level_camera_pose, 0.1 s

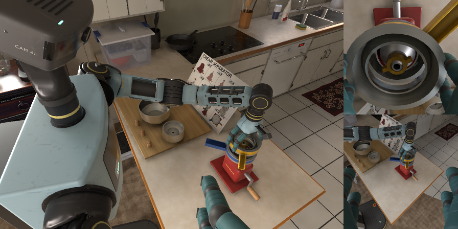R 98 203 71, 23 53 82, 97 -4 -25, 112, tips 19 -66 131, 19 66 131, -19 66 131, -19 -66 131. L 281 634 515, -1 100 0, -92 -1 -40, 112, tips 19 57 132, 19 -72 128, -19 -71 128, -19 59 132. Base. Camera 864, 0 69 72, 100 0 0
R524551268523553582597496475112t500500500i500500500m500500500r500500500 L570658379499600500408499460112t500500500i500500500m500500500r500500500 B500500500

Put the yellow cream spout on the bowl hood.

L570664379499600500408499460098t499477503i500523507m500522507r500492502
